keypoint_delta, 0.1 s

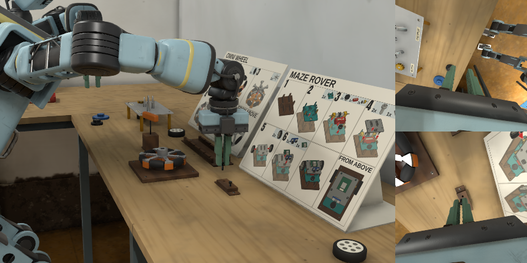R 66 364 1107, 1 100 0, 98 -1 21, 7. L -351 268 1612, 0 100 0, -87 0 -49, 26. Base. Camera 430, 0 26 97, 100 -2 0

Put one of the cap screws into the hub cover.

R478474517506500500492500499 L500500500 B500500500
